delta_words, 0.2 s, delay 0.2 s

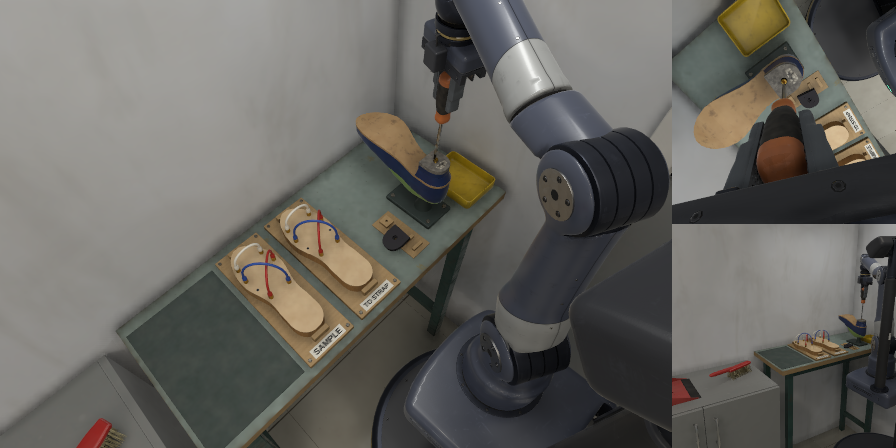R 151 549 617, -1 100 0, 42 0 -91, 29. Base. Camera 884, -6 83 55, 100 7 0

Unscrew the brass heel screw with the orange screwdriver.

R left 1 down 2 away 1 ccw 43 close 29 B500500500
